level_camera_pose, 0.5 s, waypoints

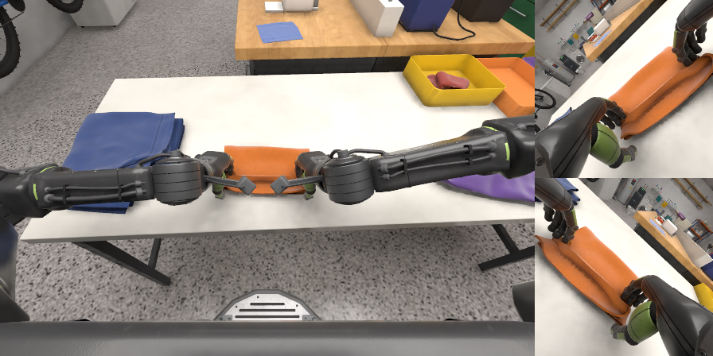R 91 473 309, -1 100 6, -14 -6 99, 47, tips 15 16 125, 21 78 125, 4 77 125, -13 78 122, -28 80 109. L -107 474 310, 0 100 7, -13 7 -99, 49, tips 15 -17 124, 21 -84 125, 4 -77 125, -13 -77 122, -28 -80 109. Base. Head 0 55. Camera 506, 0 82 57, 100 0 0
R523618327499600506486494599047t500500500i500500500m500500500r500500500l500500500 L473618328500600507487507401049t500500500i500500500m500500500r500500500l500500500 B500500500 E500500

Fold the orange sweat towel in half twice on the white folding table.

R523618325499600507486492599047i500499500r500499499 L474618325500600508487508401045i500508501 E498500
